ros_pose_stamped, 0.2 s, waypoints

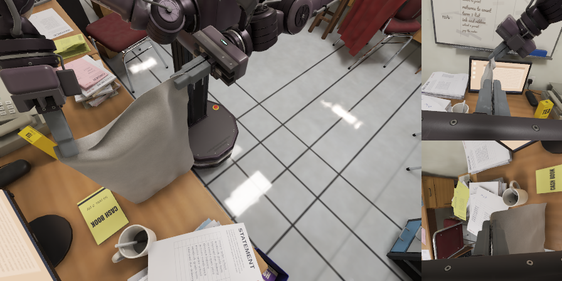R 338 -571 420, 56 -26 -78, -81 0 -58, 2. L 344 -361 446, -1 -99 -11, -100 0 4, 2. Camera 577 -499 712, -33 34 -88, 64 77 6
right_pose: {position: {x: 0.3377, y: -0.5714, z: 0.4197}, orientation: {x: -0.639, y: 0.696, z: -0.303, w: 0.128}}
right_gripper: {position: 0.0023}
left_pose: {position: {x: 0.3445, y: -0.3612, z: 0.4461}, orientation: {x: 0.536, y: -0.519, z: 0.461, w: 0.482}}
left_gripper: {position: 0.0018}

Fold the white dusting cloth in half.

right_pose: {position: {x: 0.3379, y: -0.5706, z: 0.4198}, orientation: {x: -0.640, y: 0.695, z: -0.302, w: 0.125}}
right_gripper: {position: 0.0044}
left_pose: {position: {x: 0.3436, y: -0.3620, z: 0.4466}, orientation: {x: 0.535, y: -0.519, z: 0.461, w: 0.482}}
left_gripper: {position: 0.0001}
